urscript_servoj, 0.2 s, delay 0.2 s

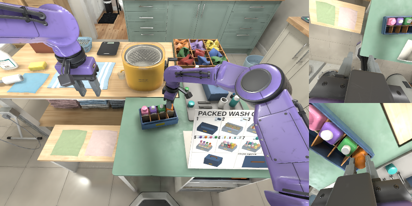R joints 106 5 39 65 -30 -67 -7, 595 -86 92, 0 0 -100, 91 -42 0, 27. L joints 170 14 13 110 3 -75 39, 450 219 352, 1 0 -100, 0 -100 0, 41. Torso joints 794. Base. Head 0 52. Camera 126 0 703, 62 0 -79, 0 -100 0
servoj([1.8454, 0.0892, 0.6847, 1.1297, -0.5278, -1.1672, -0.1301]) # right
rq_move(182) # right
servoj([2.9625, 0.2378, 0.2223, 1.9194, 0.0590, -1.3049, 0.6849]) # left
rq_move(145) # left
set_torso([0.794])
set_base([0.000, 0.000, 0.0000])
set_head([-0.0001, 0.9075])

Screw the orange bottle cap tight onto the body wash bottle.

servoj([1.8515, 0.0798, 0.6664, 1.1313, -0.5103, -1.1552, -0.0624]) # right
rq_move(196) # right
set_base([0.000, 0.000, 0.0003])
set_head([0.0016, 0.9080])
